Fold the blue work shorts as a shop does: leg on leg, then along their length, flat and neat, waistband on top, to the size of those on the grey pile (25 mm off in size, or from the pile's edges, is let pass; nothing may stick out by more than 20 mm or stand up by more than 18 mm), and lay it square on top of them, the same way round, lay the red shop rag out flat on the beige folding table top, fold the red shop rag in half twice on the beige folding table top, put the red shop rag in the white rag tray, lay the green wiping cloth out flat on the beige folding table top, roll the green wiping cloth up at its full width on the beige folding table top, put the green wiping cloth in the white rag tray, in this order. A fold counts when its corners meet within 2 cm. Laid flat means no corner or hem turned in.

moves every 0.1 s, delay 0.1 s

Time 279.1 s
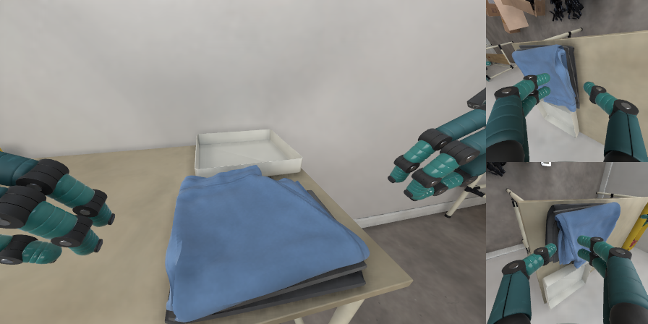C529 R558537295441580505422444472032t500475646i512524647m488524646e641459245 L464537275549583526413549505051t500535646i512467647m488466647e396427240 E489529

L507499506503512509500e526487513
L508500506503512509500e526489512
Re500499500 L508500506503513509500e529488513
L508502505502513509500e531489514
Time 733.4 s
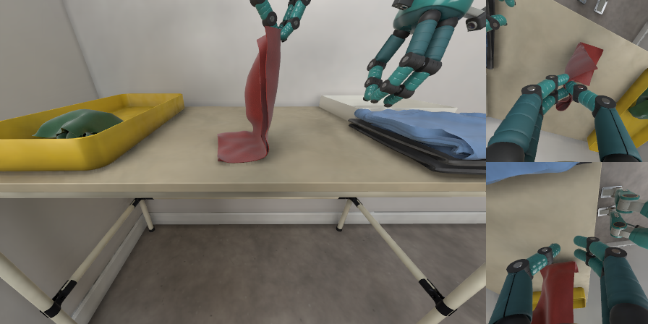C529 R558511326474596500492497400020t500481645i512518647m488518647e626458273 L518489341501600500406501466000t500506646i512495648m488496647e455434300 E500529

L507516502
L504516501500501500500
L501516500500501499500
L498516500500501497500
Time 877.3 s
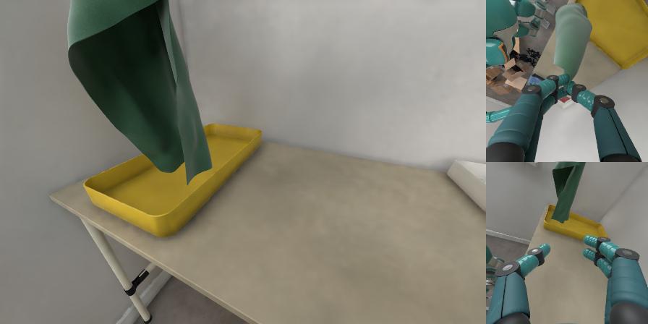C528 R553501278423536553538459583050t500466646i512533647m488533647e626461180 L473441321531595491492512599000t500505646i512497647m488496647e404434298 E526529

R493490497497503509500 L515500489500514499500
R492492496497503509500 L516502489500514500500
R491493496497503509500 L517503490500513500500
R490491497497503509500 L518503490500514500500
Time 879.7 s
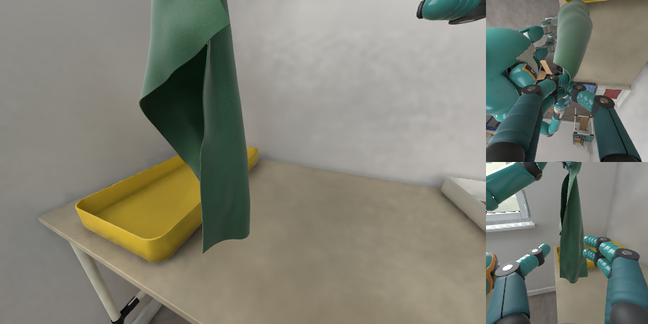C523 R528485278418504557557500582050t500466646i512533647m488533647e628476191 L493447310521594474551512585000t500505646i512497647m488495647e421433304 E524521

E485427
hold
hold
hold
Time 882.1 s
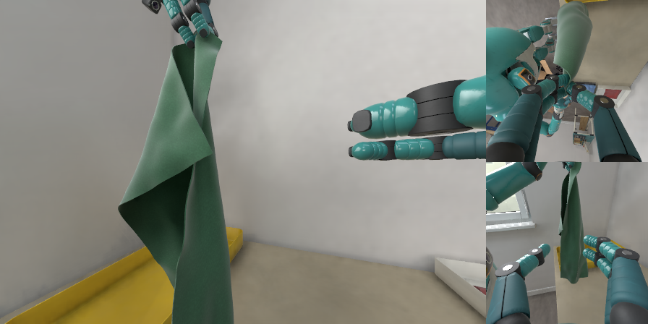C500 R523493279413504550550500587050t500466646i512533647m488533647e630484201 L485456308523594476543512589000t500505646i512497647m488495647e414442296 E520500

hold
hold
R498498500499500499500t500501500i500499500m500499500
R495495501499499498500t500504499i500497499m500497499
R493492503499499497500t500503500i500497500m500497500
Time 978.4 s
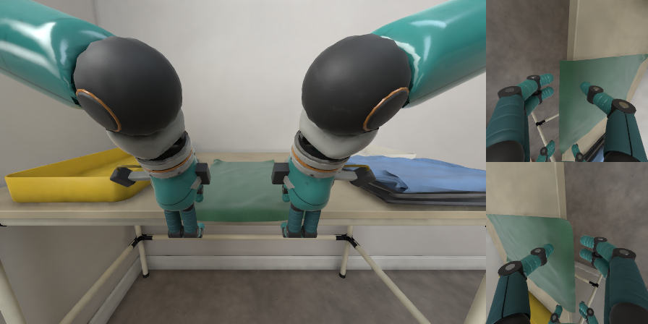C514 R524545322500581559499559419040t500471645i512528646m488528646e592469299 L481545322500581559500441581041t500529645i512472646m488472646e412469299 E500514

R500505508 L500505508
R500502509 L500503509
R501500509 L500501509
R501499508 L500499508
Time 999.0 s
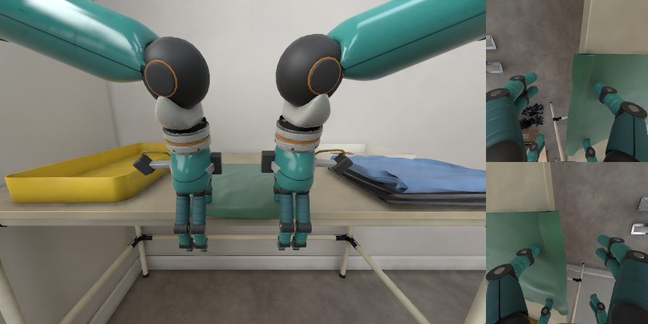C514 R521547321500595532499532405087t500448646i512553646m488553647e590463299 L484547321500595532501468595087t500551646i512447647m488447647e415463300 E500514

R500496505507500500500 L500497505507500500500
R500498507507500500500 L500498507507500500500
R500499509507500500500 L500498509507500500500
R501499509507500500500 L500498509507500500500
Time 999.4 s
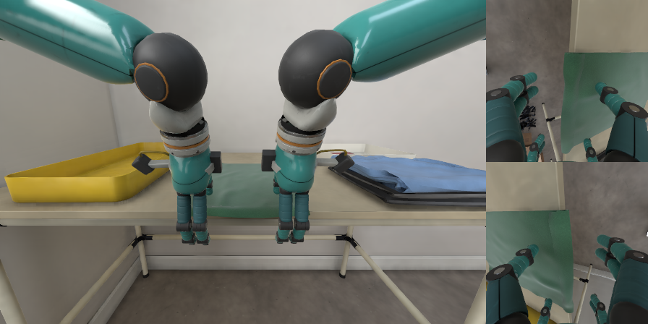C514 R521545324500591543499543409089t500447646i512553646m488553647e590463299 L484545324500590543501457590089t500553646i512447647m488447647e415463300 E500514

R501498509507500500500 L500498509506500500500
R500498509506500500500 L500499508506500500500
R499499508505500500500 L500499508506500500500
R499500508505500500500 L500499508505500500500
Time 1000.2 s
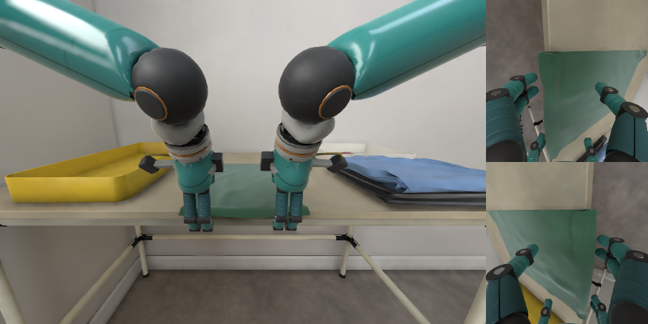C514 R521543332500582557499557418089t500446646i512553646m488553647e589464300 L484544332500582557501443582089t500553646i512447647m488447647e416465300 E500514

R500494505 L500493505
R500492503 L500492504
R500491501 L500492502
R500491500 L500492501
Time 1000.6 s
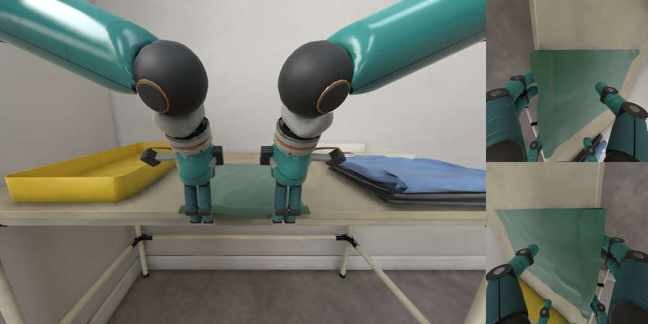C514 R521541334500581559499559419089t500446646i512553646m488553647e589463299 L484541334500581559501441581089t500553646i512447647m488447647e416463300 E500514

R500491501 L500492501
R501492502 L500492501
R501492502 L500492502
R500493502 L500493503
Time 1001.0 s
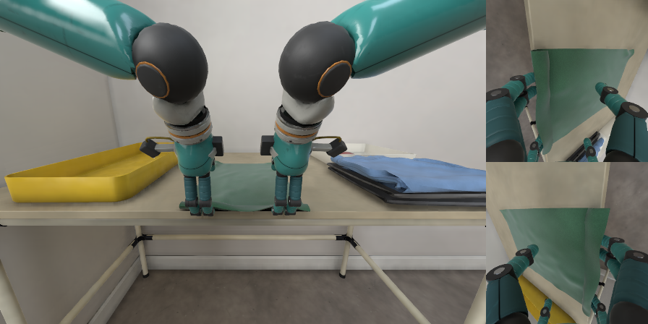C514 R521537334500581559499559419089t500446646i512553646m488553647e590461299 L484537334500581559501441581089t500553646i512447647m488447647e415461300 E500514

R500494503 L500493503
R500495503 L500494502
R500496502 L500496502
hold
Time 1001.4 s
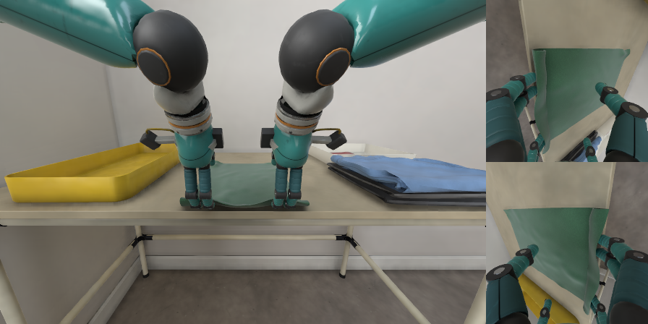C514 R521534335500581559499559419089t500446646i512553646m488553647e590459298 L484534335500581559501441581089t500553646i512447647m488447647e415459299 E500514

hold
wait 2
R500499502 L500499502
R500498503 L500497503
R500497504 L500496505
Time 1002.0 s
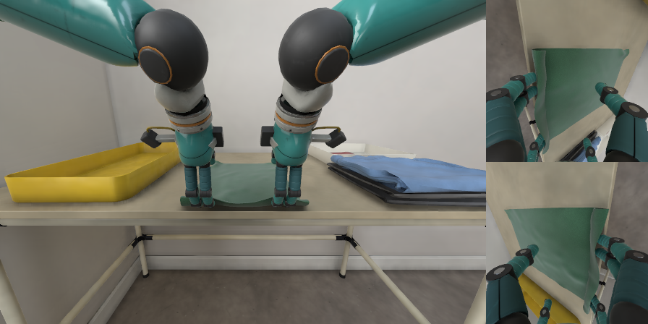C514 R521534336500581559499559419089t500446646i512553646m488553647e590458298 L484534336500581559501441581089t500553646i512447647m488447647e415459299 E500514

R501497506 L499497506
R501497507 L499498507
R501497508 L500498508
R501498509 L500498508
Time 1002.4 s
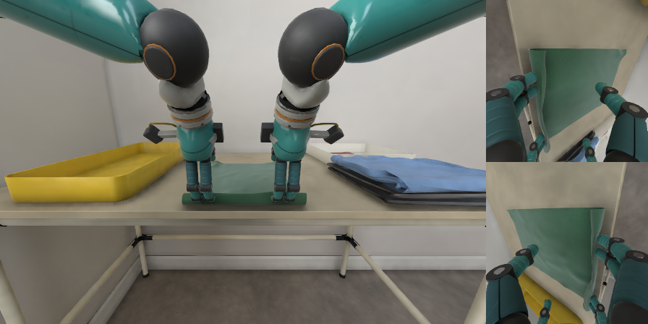C514 R522532339500581559499559419089t500446646i512553646m488553647e591458298 L484532339500581559501441581089t500553646i512447647m488447647e414458299 E500514

R501499509 L499499508e501497500
R501500508 L499500508
R501500507 L500500508
R500499506 L500499506
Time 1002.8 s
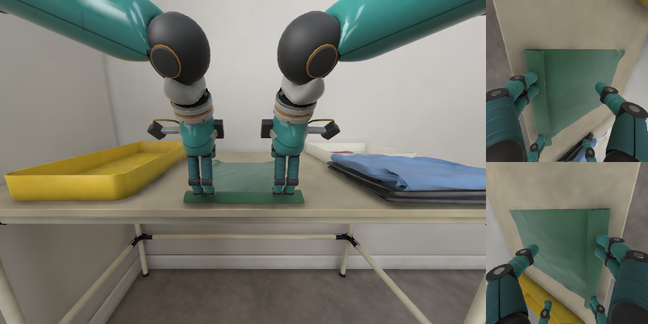C514 R522531343500581559499559419089t500446646i512553646m488553647e591457298 L484531343500581559501441581089t500553646i512447647m488447647e415456299 E500514

R499501503e498497500 L500501504
hold
R500501501
hold
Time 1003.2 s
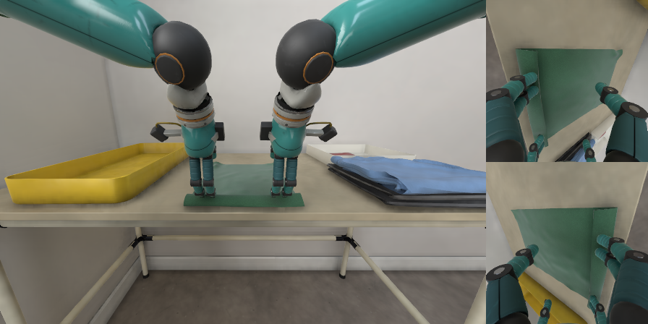C514 R522533344500581559499559419089t500446646i512553646m488553647e590458298 L484533344500581559501441581089t500553646i512447647m488447647e415457299 E500514

hold
hold
hold
R499496497498500500500 L501497496498500500500
R499494494496500500500 L501495492496500500500
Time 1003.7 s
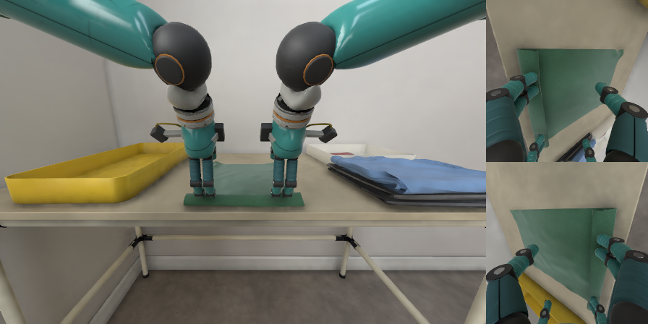C514 R522533344500581559499559419089t500446646i512553646m488553647e590458298 L484533344500581558501442581089t500553646i512447647m488447647e415457299 E500514

R499496490494500500500 L501497489494500500500
R500500487492500500500 L501501487493500500500
R500504486492500500500 L500504486492500500500
R499508485492500500500 L500507485492500500500
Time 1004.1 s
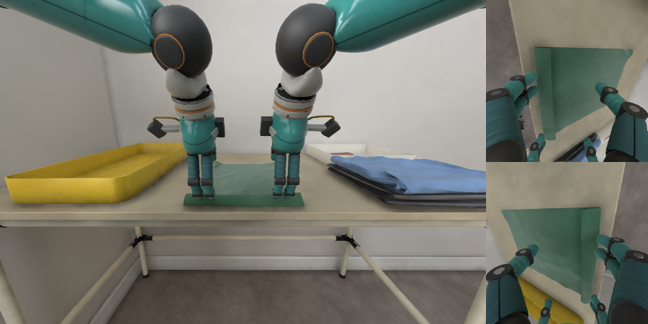C514 R522532339500586551499551414089t500446646i512553646m488553647e591456297 L485532338500586551501449586089t500553646i512447647m488447647e415456298 E500514

R499511487492500500500 L500510487492500500500
R499512489492500500500 L499512490491500500500
R500513492491500500500 L500514492491499500500
R500514493491500500500 L501515493491500500500
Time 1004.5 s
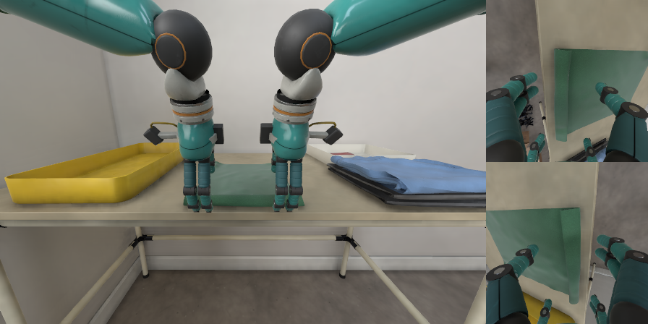C514 R521537333500592540499540408089t500446646i512553646m488553647e591458298 L484537333500592539501461592089t500553646i512447647m488447647e415457299 E500514

R500516494491500500500 L500516494491500500500
R500516495491500500500 L500516495492500500500
R500514496493500500500 L500514496494500500500
R500512497496500500500 L500512497495500500500
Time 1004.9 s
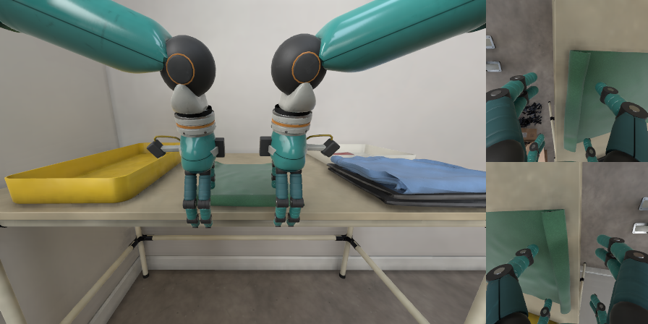C514 R521544330500596527499527404089t500446646i512553646m488553647e590461299 L484544330500596527501473596089t500553646i512447647m488447647e416461300 E500514

R501510499498500500500 L500510499
R501509499498500500500 L499509499499500500500
R500506498 L499506499499500500500
R500503498 L500503498
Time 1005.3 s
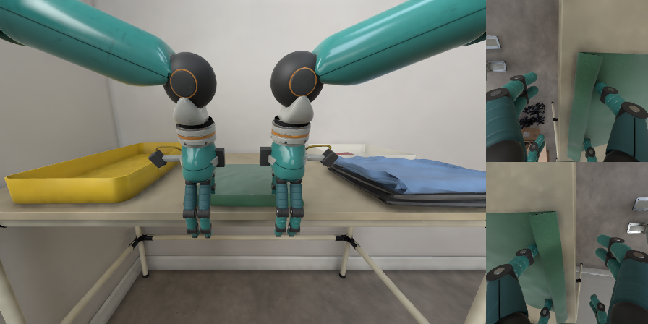C514 R521548329500597523499523403089t500446646i512553646m488553647e589464299 L484548329500597524500476597090t500554646i512447647m488447647e416464300 E500514

R500502496 L500503496
R499502494t500501500 L500503493t500499500
R499502492 L499502492
R500501491 L499502491t500497500
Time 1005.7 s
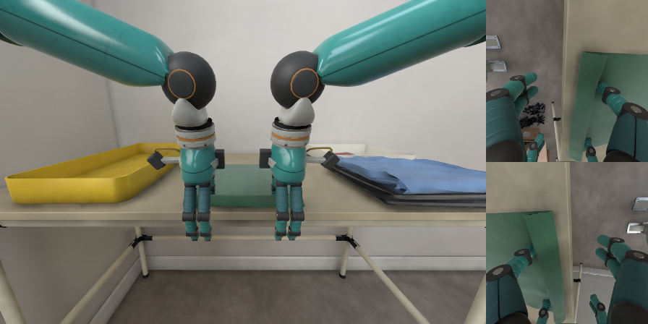C514 R521548328500597524499524403092t500444645i512553646m488553647e589464299 L484548328500597524500476597093t500557645i512447647m488447647e416464300 E500514

R500501490t500503500e500496500 L499502490t500496500
R500501489 L499501489
R500501490t500504500 L499501490t500495500
R500501493 L500502493
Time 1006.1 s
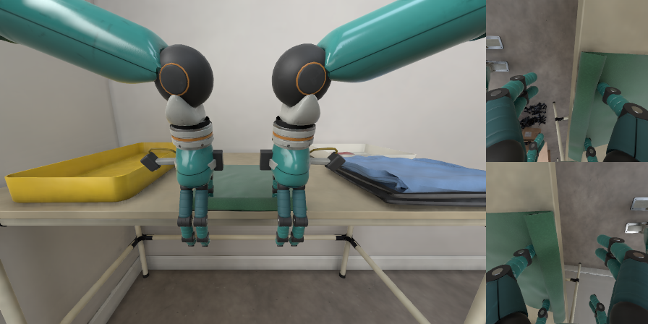C514 R521548323500597524499524403091t500444645i512553646m488553647e589463299 L484548323500597524501476597092t500556645i512447647m488447647e415464300 E500514

L500502496t500496501
hold
R500501499t500503501 Lt500496501
L499502499
R501501499500500500500
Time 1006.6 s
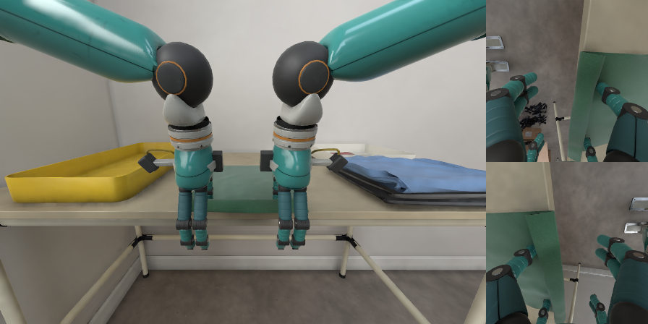C514 R521548322500597524499524403090t500445645i512553646m488553647e589463299 L484548322500597524500476597091t500555645i512447647m488447647e415464300 E500514

R501500499503500500500 L499501498502500500500t500495501
R501499498506500500500t500504500 L499499497506500500500e501496500
R500496499510500500500t500503500 L499497498510500500500t500496500
R500494502513500500500t500499500 L500495501512500500500t500499500
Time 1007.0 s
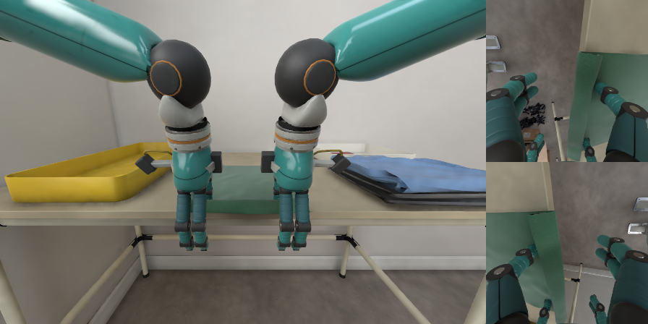C514 R521547321500596528499528404088t500448646i512553646m488553647e590463299 L484547322500596529501471596088t500552646i512447647m488447647e415463300 E500514

R500493508513500500500 L501493508513500500500t500503500
R500494514512500500500t500497500 L501495514512500500500t500504500
R500496515511500500500 L500496515511500500500
R500498514509500500500 L500497515509500500500
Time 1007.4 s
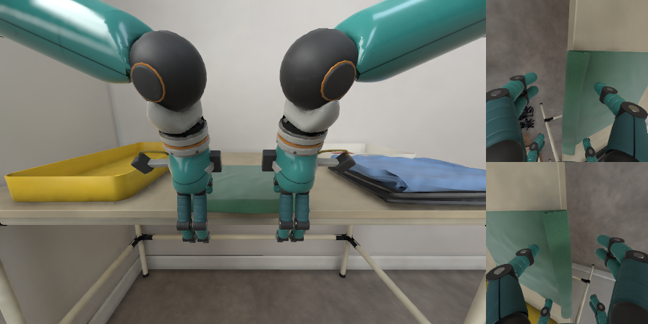C514 R521544325500589546499546411089t500447646i512553646m488553647e590462299 L484544325500589546501454589089t500553646i512447647m488447647e416462300 E500514

R500498514508500500500 L500497514508500500500
R500498513507500500500 L500497513507500500500
R500496510505500500500 L501496509505500500500
R500494507 L500495507
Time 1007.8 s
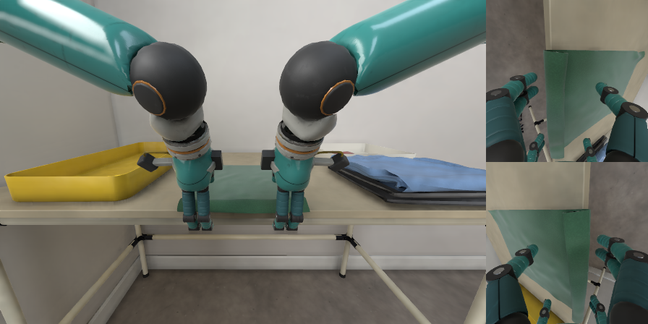C514 R521543332500582557499557418090t500446646i512553646m488553647e589464300 L484543332500582557500443582090t500554646i512447647m488447647e416463300 E500514

R500493504 L500493504501500500500
R500492501 L500492502
R500491500e499491499 L500491501
R500491501 L500491500
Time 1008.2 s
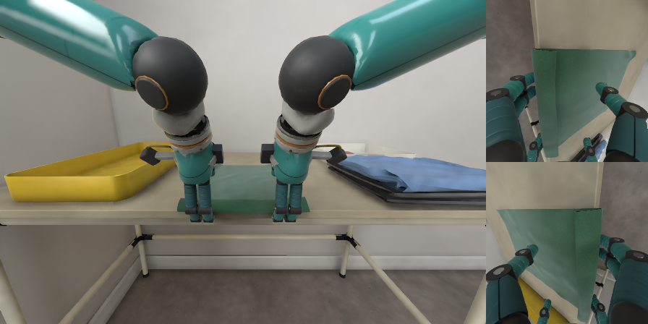C514 R521540334500581559499559419090t500446646i512553646m488553647e589462299 L484540334500581559500441581090t500554646i512447647m488447647e416462300 E500514

R500492502 L500492501
R500492503 L500492503
R499492504 L500492504
R499492504 L500492505
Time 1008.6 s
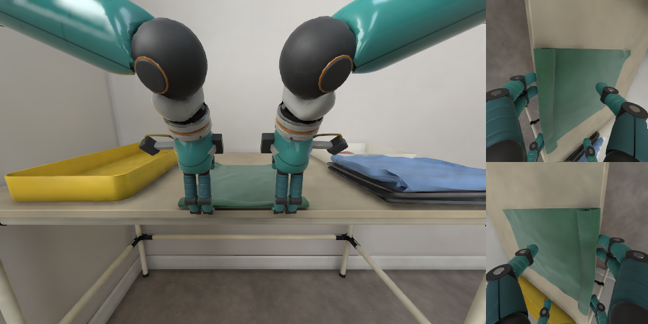C514 R521536334500581559499559419090t500446646i512553646m488553647e590459299 L484536334500581559500441581090t500554646i512447647m488447647e415459300 E500514

R500493505 L500494506
R500495507 L500495507
R500497508 L500496507
R500497508 L500496508
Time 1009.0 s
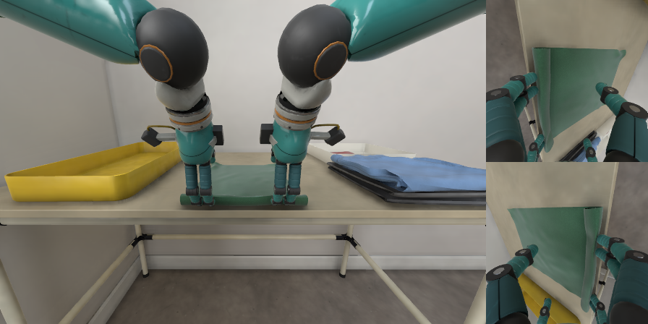C514 R521533337500581559499559419090t500446646i512553646m488553647e590457298 L484533337500581559500441581090t500554646i512447647m488447647e415458299 E500514

R501497508 L500497508
R501497509 L500497508
R500498509 L500498508
R500498509 L500498509e502496500
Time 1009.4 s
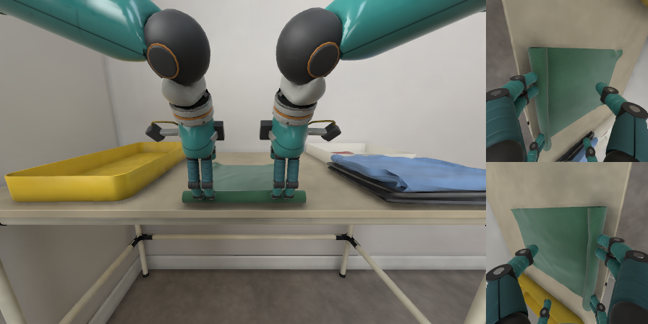C514 R521532340500581559499559419090t500446646i512553646m488553647e590456298 L484532340500581559500441581090t500554646i512447647m488447647e415457299 E500514

R500499510 L500499509
R500499509 L500499508
R500499507 L499500507
R500500506 L500500506
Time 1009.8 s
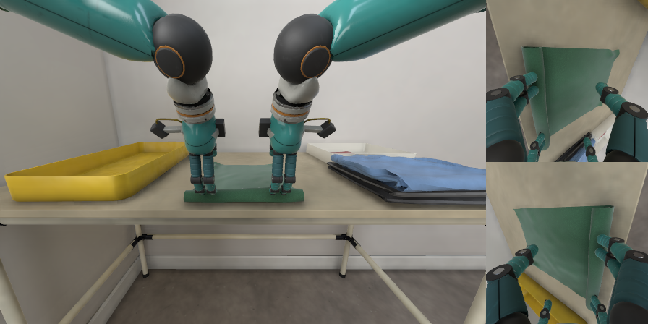C514 R521531345500581558499558419090t500446646i512553646m488553647e590456298 L484531344500581559500441581090t500554646i512447647m488447647e415456299 E500514

hold
hold
hold
hold
R500500502 L500500503
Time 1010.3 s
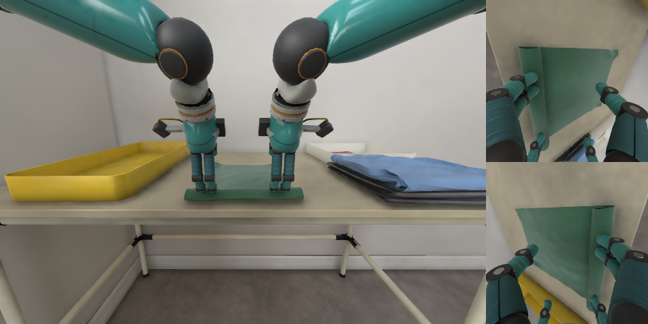C514 R521531346500581559499559419090t500446646i512553646m488553647e589456298 L484531346500581559500441581090t500554646i512447647m488447647e416456299 E500514

R500499504 L500499505
R499498504 L500498505
R499495504 L500496504
R500492503499500500500 L500493503499500500500
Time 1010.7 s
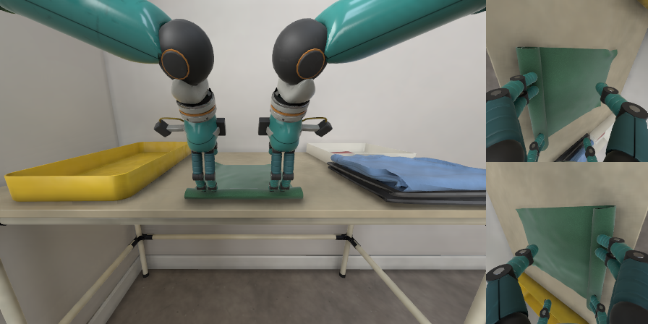C514 R521530347500581559499559419090t500446646i512553646m488553647e589456298 L484530347500581559500441581090t500554646i512447647m488447647e416456299 E500514

R501491500497500500500 L500491500497500500500
R501493493495500500500 L500494493495500500500
R500496486493500500500 L499498486493500500500
R500500483492500500500 L499501483492500500500
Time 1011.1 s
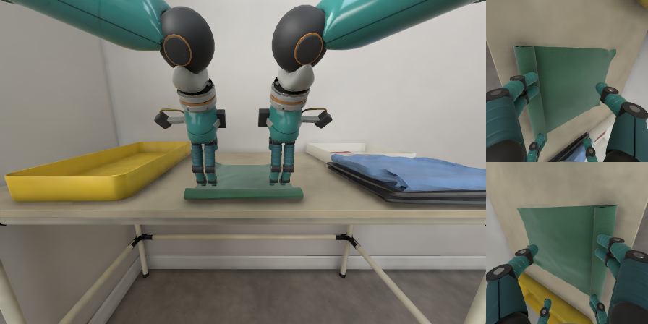C514 R521527347500584555499555416090t500446646i512553646m488553647e590454298 L484528347500583555500445583090t500554646i512447647m488447647e415454299 E500514

R499503484492500500500 L500503483491500500500
R499508485491500500500e499498500 L501507485491500500500
R500512486491500500500 L500511487492500500500
R500514489492500500500 L499514490492500500500
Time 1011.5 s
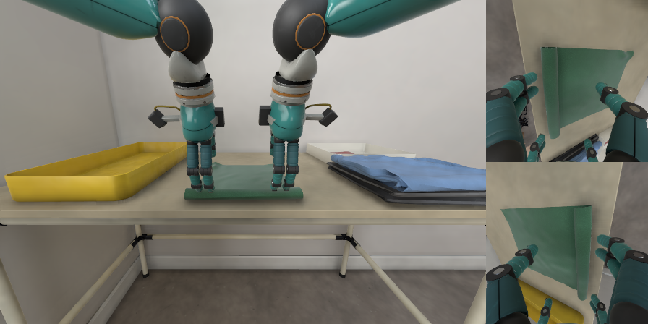C514 R521529339500590544499544410090t500446646i512553646m488553647e590453297 L484529339500590544500456590090t500554646i512447647m488447647e415453298 E500514

R500516492493500500500 L499515492492500500500
R500516495494500500500 L500515495493500500500
R500517496494500500500 L500518496494500500500
R501517496493500500500 L500518497494500500500
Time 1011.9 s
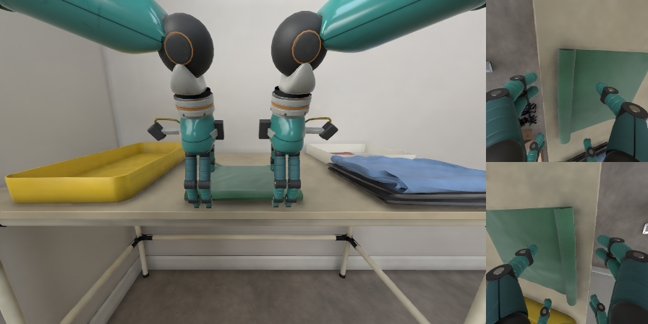C514 R521536335500594534499534406090t500446646i512553646m488553647e590457298 L484537335500594533501467594090t500554646i512447647m488447647e415457299 E500514

R501516497494500500500 L501516497494500500500
R500515498496500500500 L501515498496500500500
R500513499497500500500 L500514498497500500500
R500511499498500500500 L500511499
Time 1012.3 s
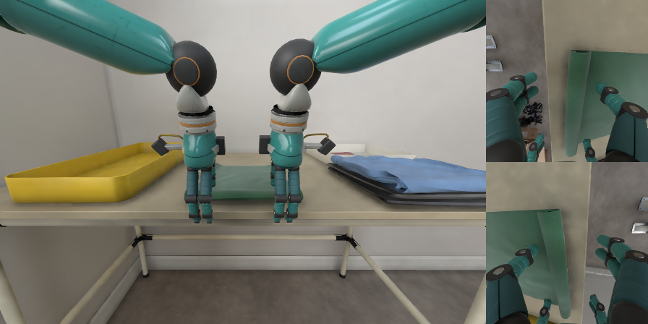C514 R521544334500597526499526403090t500446646i512553646m488553647e589461299 L484544334500597526501474597090t500554646i512447647m488447647e416461300 E500514

R500509498499500500500 L501508499499500500500
R500506499 L500505499
R500504500 L499503500
R500502500 L499503500t500499500
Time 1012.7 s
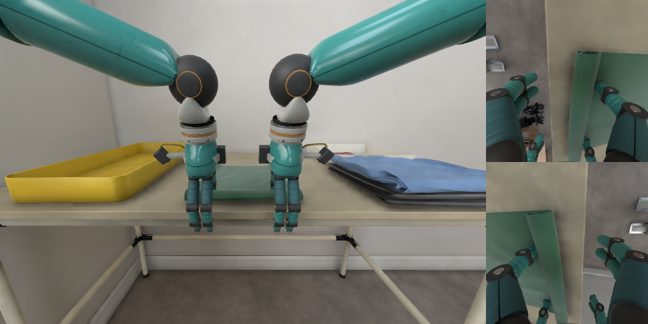C514 R521547333500597524499524403090t500446646i512553646m488553647e588463300 L484547333500597524501476597091t500555646i512447647m488447647e417464301 E500514

R500501500499500500500
R500501500
Rt500501500 Lt500499500
hold
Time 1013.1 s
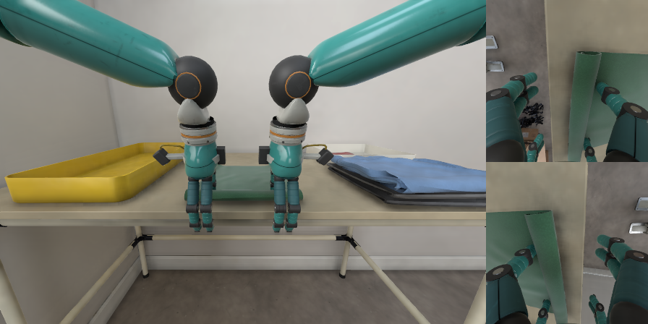C514 R521548333500597524499524403090t500445645i512553646m488553647e588464300 L484548333500597524501476597091t500555645i512447647m488447647e417464301 E500514

R500501499 L499502499
R500502497 L499502497t500498500
R500501495 L499502494
R500501493t500502500 L500502492
R500501492t500503500 L500502492e501497500
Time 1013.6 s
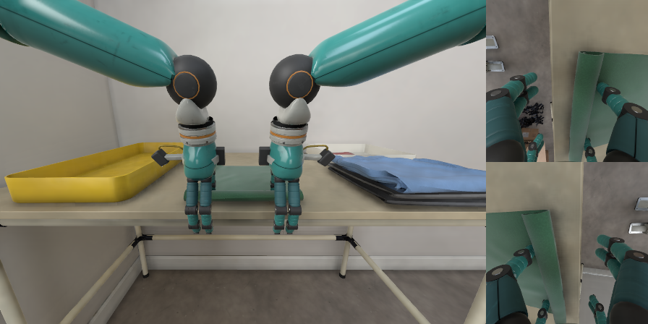C514 R521548331500597524499524403091t500444645i512553646m488553647e588464300 L484548332500597524501476597092t500556645i512447647m488447647e417464300 E500514

R500501492 L500502491t500497501
R500500491 L500502490t500496501
R500500490e500496500 L499502490
R500501489t500503501 L499502489t500495501
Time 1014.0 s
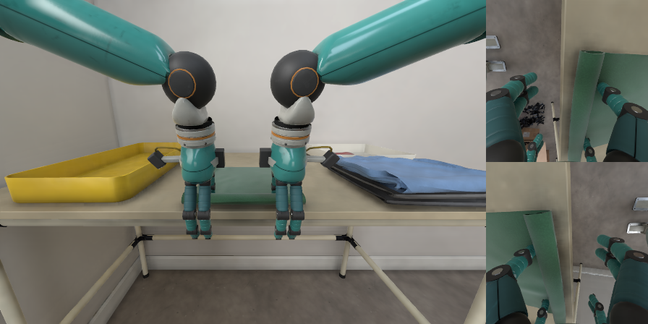C514 R521548327500597524499524403090t500445645i512553646m488553647e589463299 L484548328500597525500475597092t500556645i512447647m488447647e416463300 E500514

R500500489 L500501488
R500500490 L500501490t500494501
R500501492 L500502493t500495500
R501501496 L499502495t500495500
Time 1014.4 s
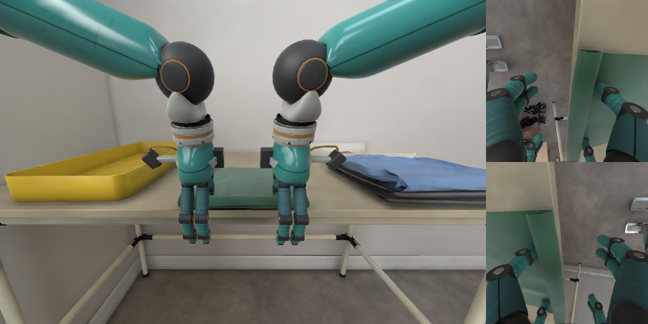C514 R521547323500597524499524403090t500446646i512553646m488553647e589461299 L485547324500597525501475597091t500555646i512447647m488447647e416462300 E500514

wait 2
R500501500t500502500
hold
R500501500500500500500
R500500500503500500500 L499501498502500500500t500498501
R500498500506500500500t500501500 L499500497506500500500
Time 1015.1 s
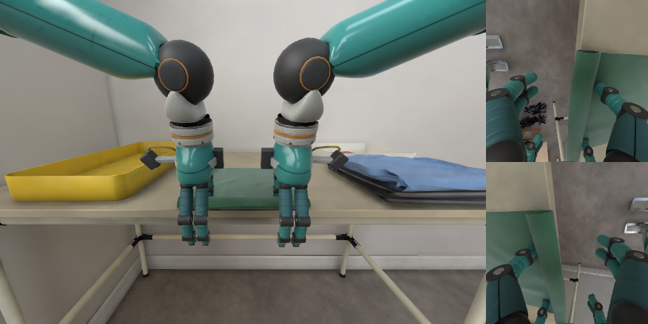C514 R521547322500597524499524403089t500447646i512553646m488553647e590461299 L485547324500597524500476597089t500553645i512447647m488447647e416462300 E500514

R500495501510500500500 L499497499509500500500
R500494503513500500500t500499500 L500495502512500500500t500501500e502495500
R500494508514500500500 L500494508514500500500t500502499
R499495513513500500500t500498500 L500495513513500500500t500503499
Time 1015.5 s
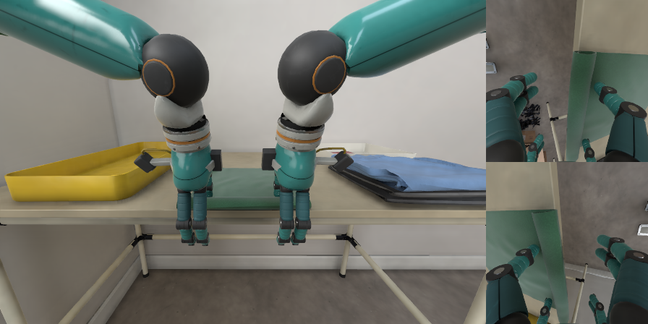C514 R521545323500593538499538407088t500448646i512553646m488553647e590461299 L484546324500593537501463593087t500551646i512447647m488447647e416461300 E500514

R500496515511500500500 L499497514511500500500
R500497515509500500500t500499500 L500497513509500500500
R500497513508500500500 L501497511508500500500
R500497510507500500500 L500497510507500500500
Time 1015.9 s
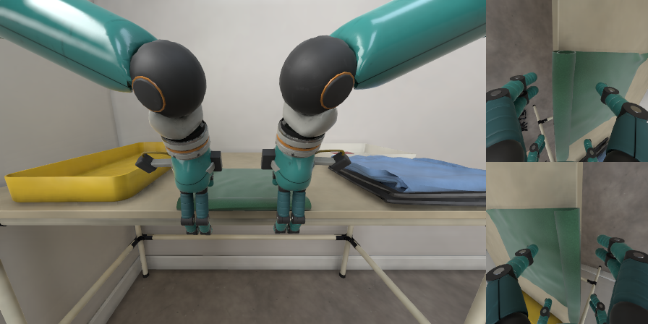C514 R521543330500585553499553415090t500446646i512553646m488553647e589462299 L484544330500585553501447585090t500554645i512447647m488447647e416462300 E500514

R500496507505500500500 L500495508505500500500
R500494505 L500493506
R500492503 L500491503
R500491501 L500491501
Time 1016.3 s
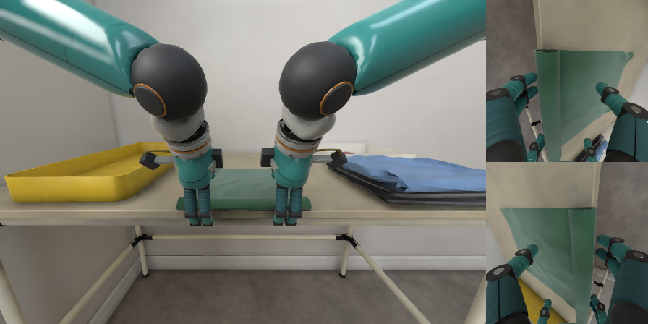C514 R521541333500581559499559419090t500446646i512553646m488553647e589462299 L484542333500581559500441581090t500554645i512447647m488447647e417462300 E500514

R500491500 L500491501
R500491501 L500491501
R500492502 L500492502
R500493502 L499493503
